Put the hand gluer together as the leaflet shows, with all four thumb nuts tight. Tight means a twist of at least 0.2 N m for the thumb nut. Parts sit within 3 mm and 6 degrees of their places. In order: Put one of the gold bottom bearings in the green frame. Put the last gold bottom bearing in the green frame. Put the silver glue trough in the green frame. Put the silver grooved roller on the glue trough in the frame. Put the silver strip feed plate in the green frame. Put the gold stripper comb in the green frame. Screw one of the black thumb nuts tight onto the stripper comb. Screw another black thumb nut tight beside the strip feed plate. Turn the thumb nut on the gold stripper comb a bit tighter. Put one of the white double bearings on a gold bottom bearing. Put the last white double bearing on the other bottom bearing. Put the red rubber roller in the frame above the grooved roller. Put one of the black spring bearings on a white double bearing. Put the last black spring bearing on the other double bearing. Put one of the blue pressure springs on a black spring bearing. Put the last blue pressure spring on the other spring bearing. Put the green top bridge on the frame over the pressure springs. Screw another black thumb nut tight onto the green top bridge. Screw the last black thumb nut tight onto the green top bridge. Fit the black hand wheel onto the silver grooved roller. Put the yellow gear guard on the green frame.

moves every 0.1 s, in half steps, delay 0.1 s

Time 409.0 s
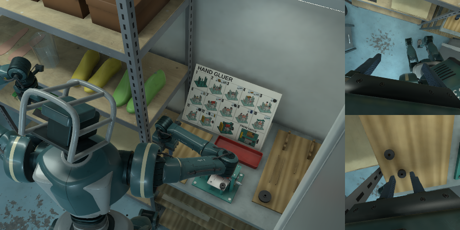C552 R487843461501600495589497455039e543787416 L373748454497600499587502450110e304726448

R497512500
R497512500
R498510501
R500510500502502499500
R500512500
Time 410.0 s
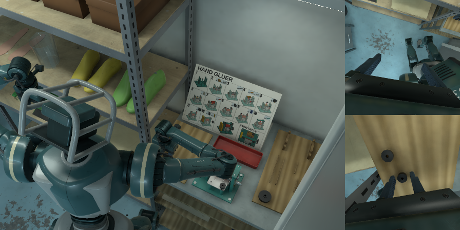C552 R486850461502600496589497455039e542790416 L373748454497600499587502450110e304726448

hold
hold
R500500500500500500461
hold
hold
hold
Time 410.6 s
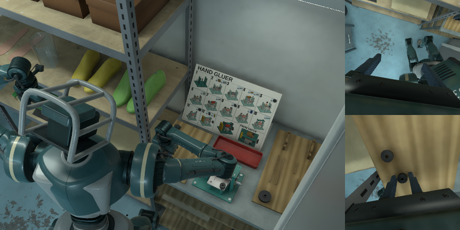C552 R486850461502600496589497455024e542790416 L373748454497600499587502450110e304726448

hold
hold
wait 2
R500482500
R501462502
R506440498
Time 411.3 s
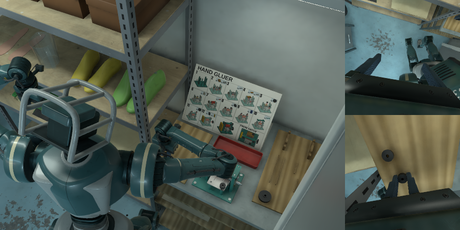C552 R486846461502600496589497455023e542789416 L373748454497600499587502450110e304726448

R512426493
R524426485498498501500
R533430478
R539432472
R544438468
